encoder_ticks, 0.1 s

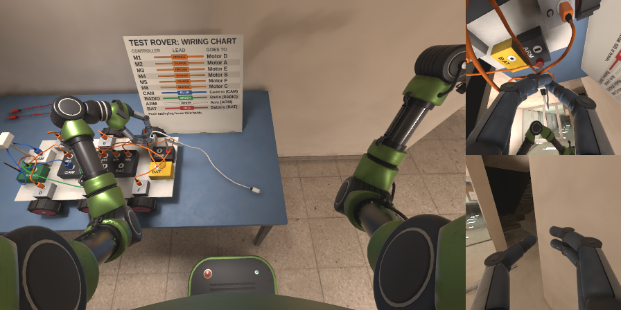R joints 30 30 111 -66 -76 -58, 568 -672 1318, 61 -79 -8, 79 61 -2, 20, tips 0 -19 145, 12 18 146, -12 18 147. L joints 26 19 98 58 -95 158, 557 279 1005, -10 -57 -81, 91 -38 16, 0, tips 0 11 145, 12 4 141, -12 -15 147. Torso joints 658. Base. Head -1 60. Camera 101 -1 1647, 50 -1 -87, -3 -100 0
2387,2391,3307,1293,1188,1387,20,0,-19,145,12,18,146,-12,18,147,2347,2263,3159,2705,964,3851,0,0,11,145,12,4,141,-12,-15,147,658,0,0,2048,2031,2731

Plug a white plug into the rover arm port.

2387,2391,3307,1293,1188,1387,20,0,-19,145,12,18,146,-12,19,147,2362,2253,3071,2737,1001,3798,0,0,-13,131,12,12,137,-12,9,137,658,0,0,2048,2031,2731
